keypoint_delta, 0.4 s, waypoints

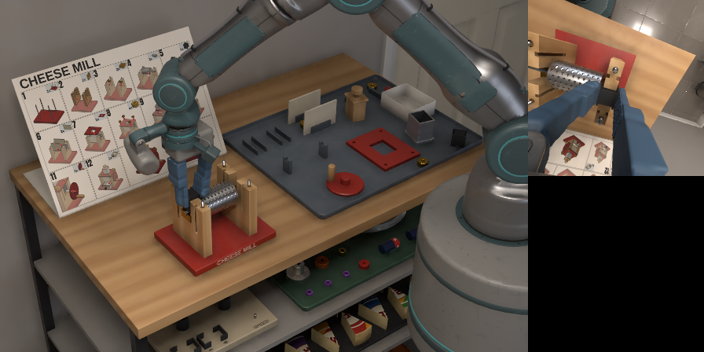R -145 1029 1336, 0 100 0, -79 0 -62, 26. Base. Camera 1165, 0 59 81, 100 -1 0

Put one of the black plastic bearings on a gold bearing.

R500502500512499510488499490 B500500500
